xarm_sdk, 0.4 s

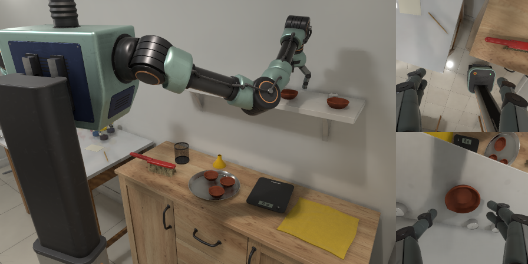R 576 -551 513, 34 2 -94, -7 100 0, 92, tips 0 -56 145, 12 54 147, -12 54 147. L 482 334 274, 0 0 -100, 0 -100 0, 126, tips 0 75 145, 12 -74 147, -12 -74 147. Base. Camera -578 -608 834, 84 33 -43, 35 -94 -2
right.set_servo_cartesian([575.7, -551.3, 513.4, -180.0, 19.8, -175.7])
right.set_gripper_position(624)
right.move_thumb(0.0, -55.5, 145.5)
right.move_index(11.5, 54.0, 146.7)
right.move_middle(-11.5, 54.1, 146.5)
left.set_servo_cartesian([482.0, 334.4, 273.6, 180.0, 0.1, 0.0])
left.set_gripper_position(850)
left.move_thumb(0.0, 75.1, 145.4)
left.move_index(11.5, -74.1, 146.5)
left.move_middle(-11.5, -74.1, 146.5)
base.move(0.0, 0.0, 0.0)

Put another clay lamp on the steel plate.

right.set_servo_cartesian([575.4, -550.5, 502.7, -179.9, 19.8, -175.8])
right.set_gripper_position(627)
right.move_thumb(0.0, -55.8, 145.4)
right.move_index(11.5, 54.3, 146.7)
right.move_middle(-11.5, 54.5, 146.5)
left.set_servo_cartesian([482.0, 334.3, 273.6, 179.9, 0.1, 0.0])
base.move(-0.1, -0.1, 0.0)
